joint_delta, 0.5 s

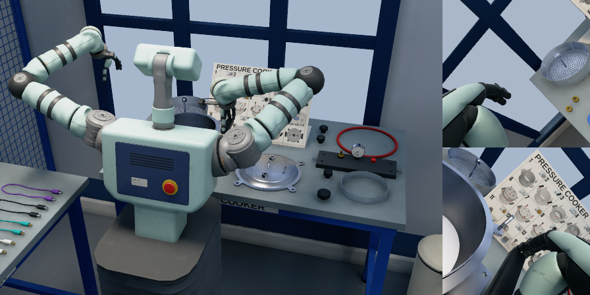R joints 121 64 -88 138 102 -95 131, 409 -96 1030, 0 0 -100, 100 1 0, 81, tips 13 -15 101, 18 90 104, 4 89 105. L joints 95 108 -59 113 122 -88 59, 464 379 1142, 0 0 -100, -100 0 0, 81, tips 13 22 97, 17 -100 97, 3 -101 99. Torso joints 204. Base. Camera -1163 -546 1924, 82 25 -52, 28 -96 -1

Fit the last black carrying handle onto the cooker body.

R478482487504463501523496t500509502i499488504m499495500 Lt500500500i500499500 B500500500
